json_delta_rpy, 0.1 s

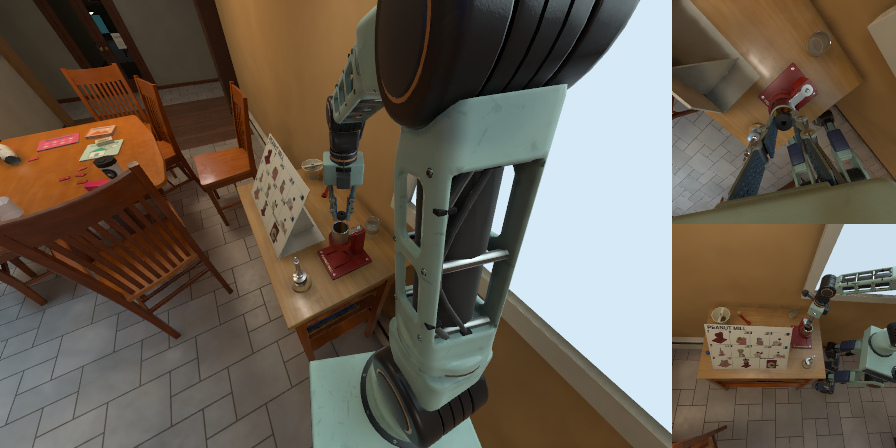R 456 46 234, -1 0 -100, -12 -99 0, 25. Base. Head -8 48. Camera -2 125 699, 66 -9 -74, -13 -99 0

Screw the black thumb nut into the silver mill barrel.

{"arm": {"position": {"x": 1.5, "y": -7.8, "z": 0.3}, "rotation": {"roll": 0.0, "pitch": -0.4, "yaw": 3.9}, "grip": 0.11}}
